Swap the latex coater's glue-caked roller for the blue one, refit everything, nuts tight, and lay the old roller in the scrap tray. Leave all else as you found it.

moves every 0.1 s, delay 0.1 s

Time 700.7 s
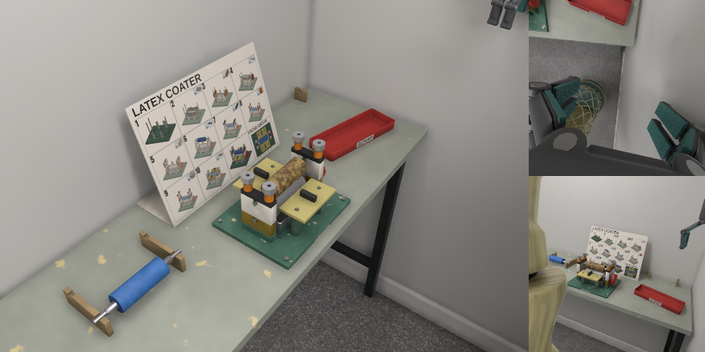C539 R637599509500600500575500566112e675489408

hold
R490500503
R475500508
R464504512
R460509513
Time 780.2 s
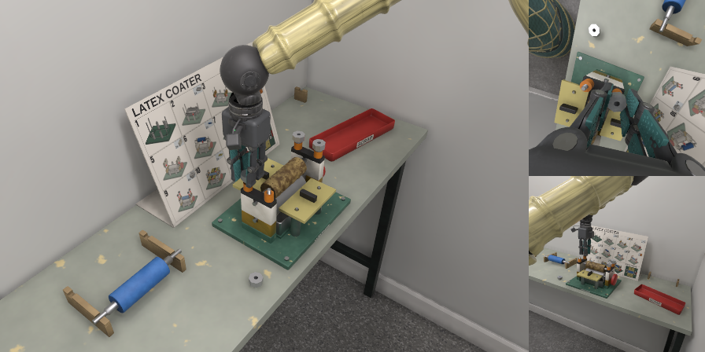C539 R489652439500600501412499547024e596545461

R500499499499446499500e505521515
R500499499499446500500
R500499499499446499500
R500498499500446499500e503517510
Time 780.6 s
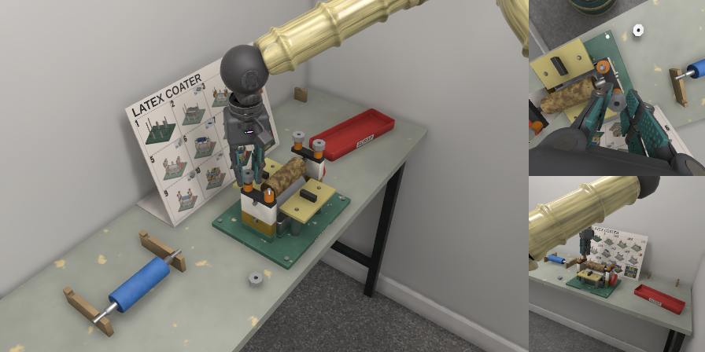C539 R489651439500600500405500469024e599553467

R500499499500453500500
R500500499500473500500
R501500499500491500500
R500499499
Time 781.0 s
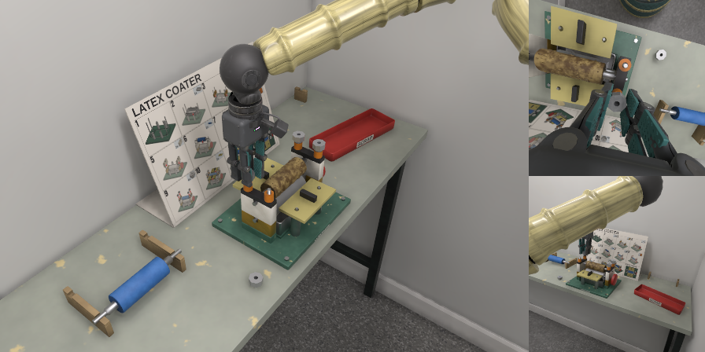C539 R489651439500600500435500424024e599559470

hold
R500499499500494500500
R500500499500474500500
R500500500500457500500e502514507
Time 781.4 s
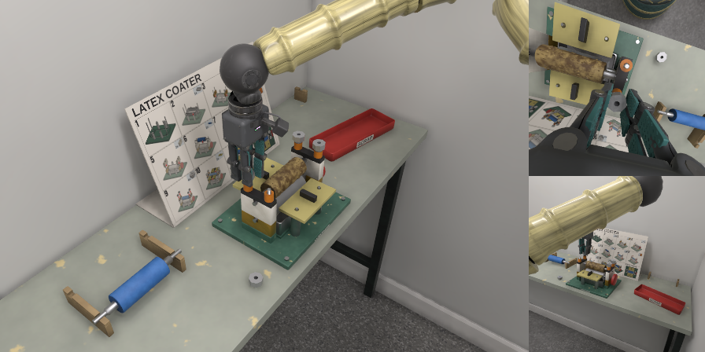C539 R489651439500600500442500418024e600559470

R500500499499449500500
R500500499500454499500
R500499499500474500500
R500499499500492500500
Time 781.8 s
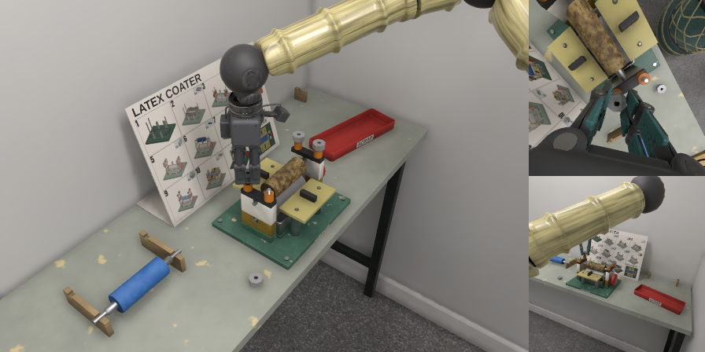C539 R489651439500600500506500400024e600563472

hold
hold
R500500499500500500514
R500499499500500500509
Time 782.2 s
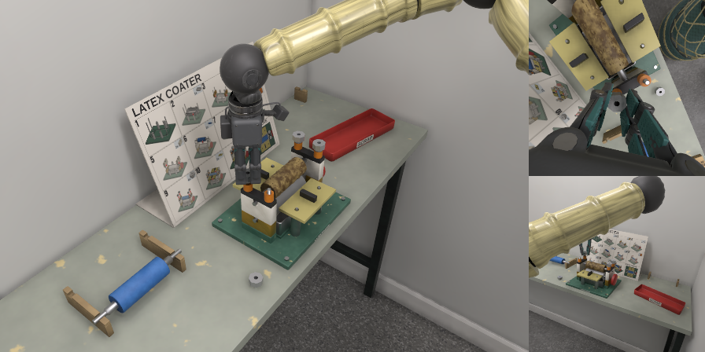C539 R489651439500600500508500400025e600564473

hold
hold
R500500500500507500500e500502501
R500500500500526500500
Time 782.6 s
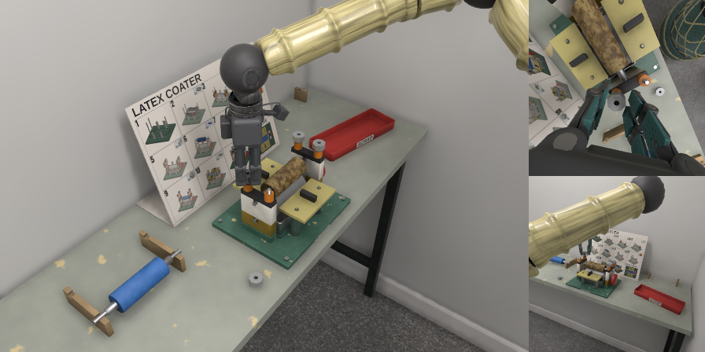C539 R489651439500600500508500400033e600564473

R500500499500544500500
R500499499500551500500e498488494
R500499499501552500500
R500500500501552500500e498487493
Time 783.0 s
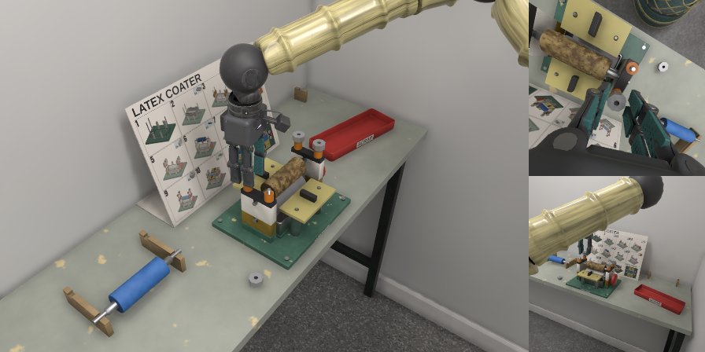C539 R489651439500600500446500416033e600560471

R500500499500552500500
R500500499500552501500
R500499499500552501500e498484490
R500499499500552500500
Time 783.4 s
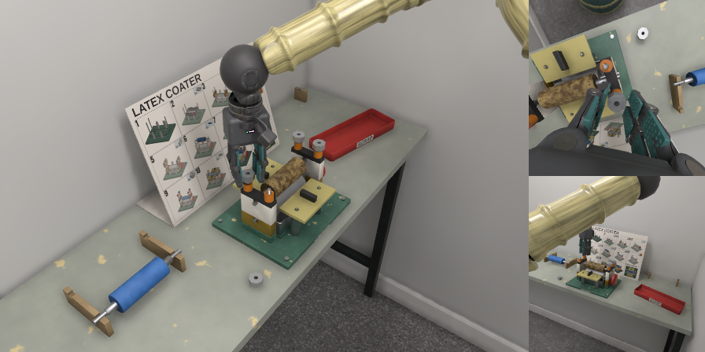C539 R489651439500600500402500478033e599554467

R500500500500553500500e496484489
R500500500501553500500
R501499500500546500500e496485488
R500498499500526500500
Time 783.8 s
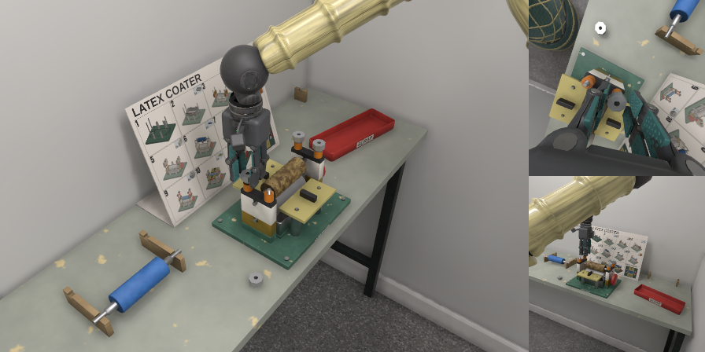C539 R489651439500600500415500553033e597547462

hold
hold
hold
R500500499500500500466
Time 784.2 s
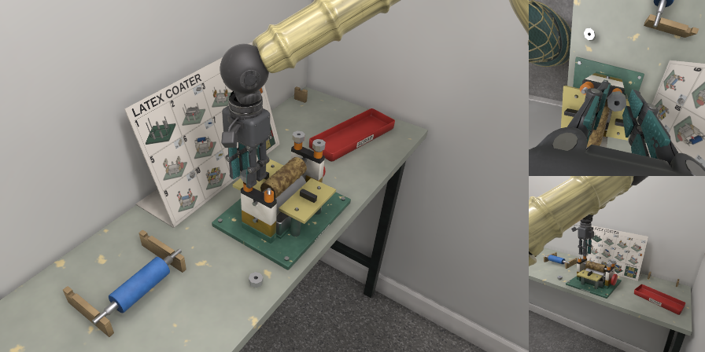C539 R489651439500600500424500565033e597544460

hold
hold
hold
R500500500500493500500
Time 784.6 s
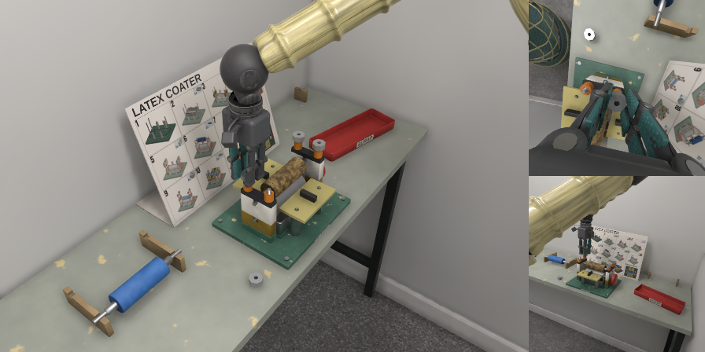C539 R489651439500600500424500565024e596545460

R500500499500473500500
R500499499500456500500e504516513
R500499500500449500500
R500499500500448500500e505519513
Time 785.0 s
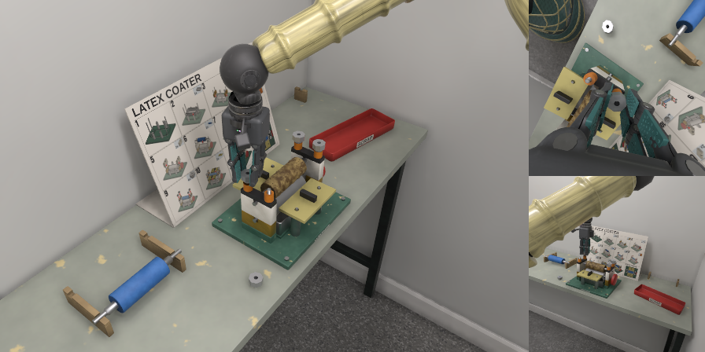C539 R489651439500600500406500534024e597548463

R500499499500448500500
R500499499500448499500e503518511
R500499499500448500500
R500500499500448500500
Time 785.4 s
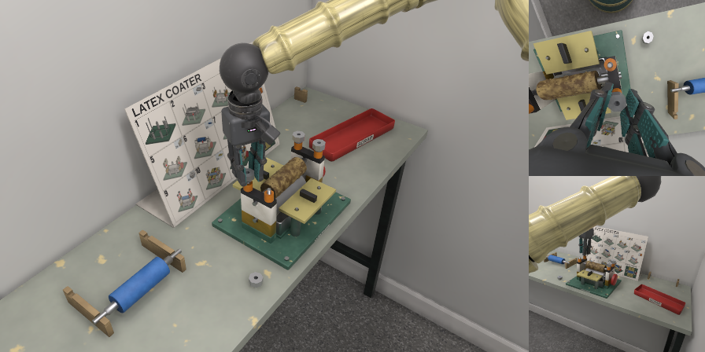C539 R489651439500600500414500449024e599556468

R500499499500448500500e502515508
R500499499500448499500
R500499500500448500500
R500499499500454500500e502512506
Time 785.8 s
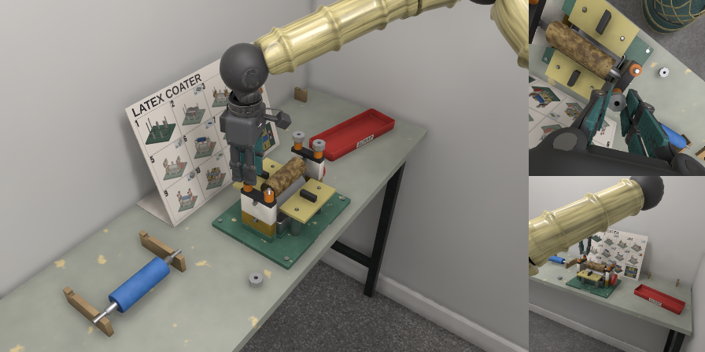C539 R489651439500600500466500406024e600562472

R500499499500474500500
R500499500500492500500
hold
R500500499
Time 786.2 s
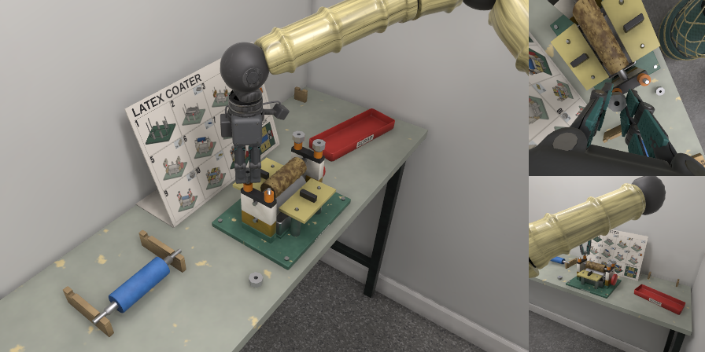C539 R489650439500600500508500400024e601565473

R500496499500502500500
R500482499500508500500
R500471498500519500500
R499472494500535500500
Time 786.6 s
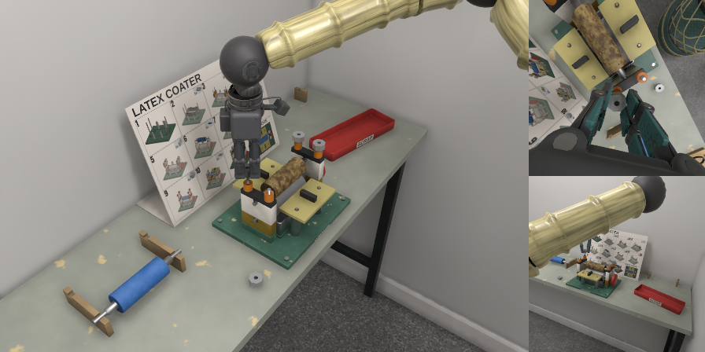C539 R489647439500600500503500400024e601563473

R498481490500546500500e497481490
R497489485500549500500e494482489
R496496482500549500500
R496500477500548500500e486467475
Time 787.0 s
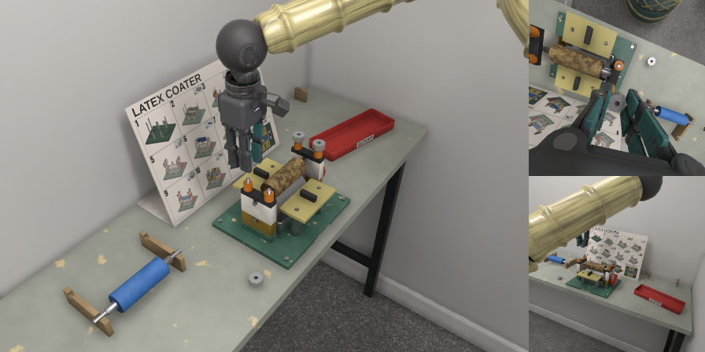C539 R488639434500600500437500422024e601555468

R495503473500548500500e484463470
R495506471500549500500e483470472
R496512473500549500500e482477474
R496517476500550500500e481480474
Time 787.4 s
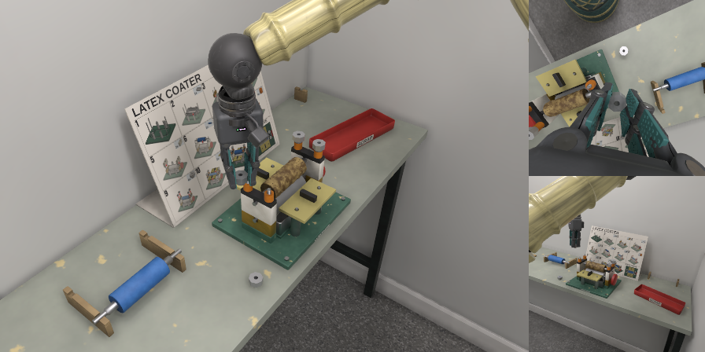C539 R486641423500600500401500484024e594541457

R496521478500552501500e479481473
R496524480500553501500e478482471
R497527483500554500500e475483468
R498530487500555500500e473485466
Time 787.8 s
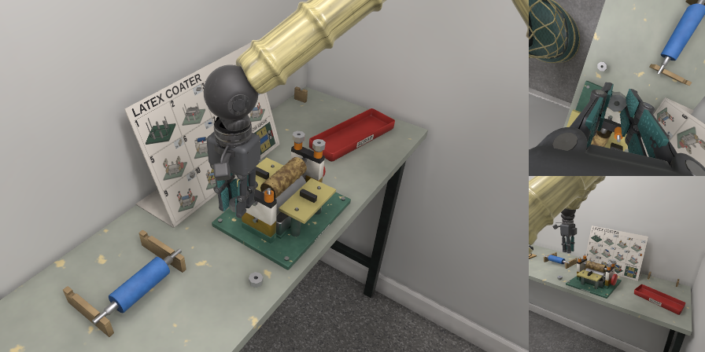C539 R484651414500600500419500558024e585533445

R498532490500555501500e473486465
R499532492500555501500e472489463
R500532494500555500500e471492461
R500532496500555500500e469495460
